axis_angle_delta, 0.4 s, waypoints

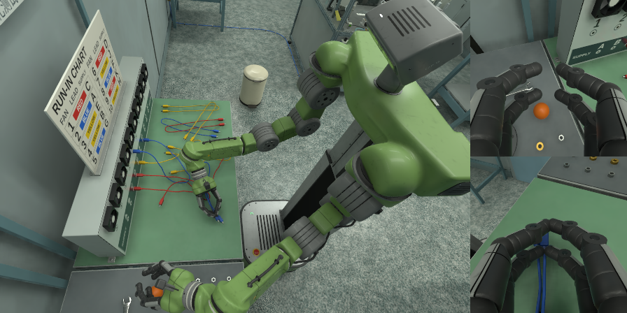R 435 99 44, -35 76 -55, 91 41 -1, 0, tips 18 -3 147, 18 6 148, -18 1 146, -18 -14 146. L 619 348 217, 78 -28 -56, -34 -94 0, 15, tips 18 16 146, 18 -16 147, -18 -16 147, -18 16 146. Base. Camera 473 432 941, -13 -55 -82, -99 7 11

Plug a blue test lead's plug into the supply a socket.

right position: 0.1 -0.1 -1.7; rotation: -0.07 -0.03 -1.00 0.6; thumb: 0.0 3.4 -2.6; index: 0.0 -4.8 -4.2; middle: 0.0 -4.2 -3.8; ring: 0.0 4.6 -3.4
left position: 0.0 0.0 0.0; rotation: 0.27 -0.67 0.69 0.1; gripper: 1.5; thumb: 0.0 0.0 0.1; index: 0.0 0.0 0.0; middle: 0.0 -0.1 0.0; ring: 0.0 0.0 0.1
base: 0.0 0.0 0.0
